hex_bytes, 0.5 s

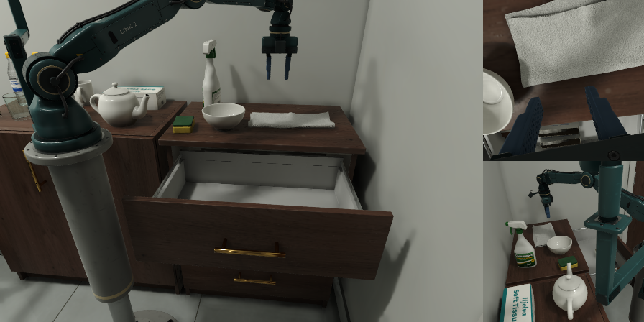R 121 213 1007, 0 100 -1, 100 0 -2, 48. Camera 591, 0 47 88, 100 0 0

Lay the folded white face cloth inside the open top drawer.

9246C7AF28027FF8608F7
